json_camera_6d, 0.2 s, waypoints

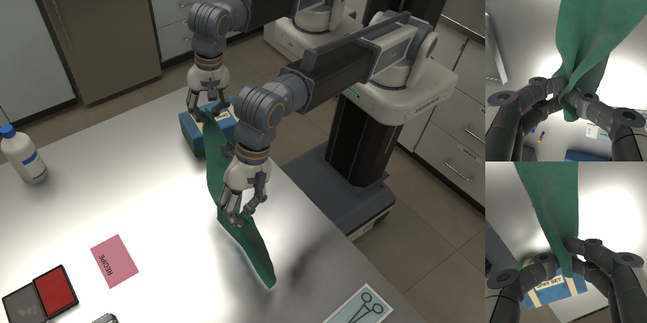R -83 -108 977, -7 69 72, -97 11 -20, 0, tips 0 -7 143, 12 7 144, -12 7 144. L -4 109 807, -13 81 57, 83 -23 51, 0, tips 0 7 143, 12 -7 144, -12 -7 144. Camera 1810, 0 -64 -77
{"right": {"position": [-0.083, -0.108, 0.977], "rotation": [0.221, 0.714, -0.664, -0.973, 0.111, -0.204], "gripper": 0.000, "thumb": [0.000, -0.007, 0.143], "index": [0.012, 0.007, 0.144], "middle": [-0.012, 0.007, 0.144]}, "left": {"position": [-0.004, 0.109, 0.807], "rotation": [-0.549, -0.541, 0.636, 0.825, -0.233, 0.515], "gripper": 0.000, "thumb": [0.000, 0.007, 0.143], "index": [0.012, -0.007, 0.144], "middle": [-0.012, -0.007, 0.144]}}

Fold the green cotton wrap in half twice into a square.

{"right": {"position": [-0.074, -0.134, 0.957], "rotation": [0.201, 0.711, -0.674, -0.977, 0.091, -0.195], "gripper": 0.000, "thumb": [0.000, -0.001, 0.140], "index": [0.012, 0.002, 0.143], "middle": [-0.012, 0.003, 0.143]}, "left": {"position": [-0.013, 0.091, 0.780], "rotation": [-0.435, -0.561, 0.704, 0.883, -0.115, 0.454], "gripper": 0.001, "thumb": [0.000, 0.001, 0.140], "index": [0.012, -0.002, 0.142], "middle": [-0.012, -0.002, 0.142]}}
